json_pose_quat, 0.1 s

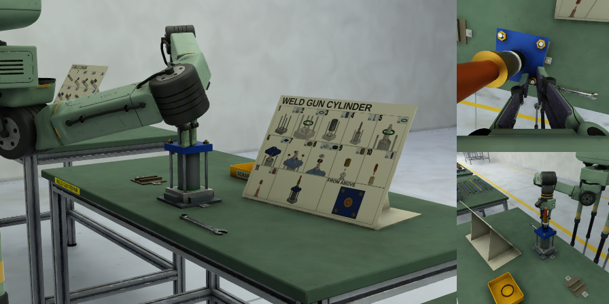R 634 36 172, 10 10 -99, 21 -97 -8, 14. Base. Camera -193 -1353 408, 56 81 -17, 82 -57 0
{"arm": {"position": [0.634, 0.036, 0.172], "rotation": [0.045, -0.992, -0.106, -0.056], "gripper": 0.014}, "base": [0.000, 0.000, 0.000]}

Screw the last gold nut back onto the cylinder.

{"arm": {"position": [0.635, 0.034, 0.171], "rotation": [0.051, -0.997, -0.005, -0.053], "gripper": 0.009}}
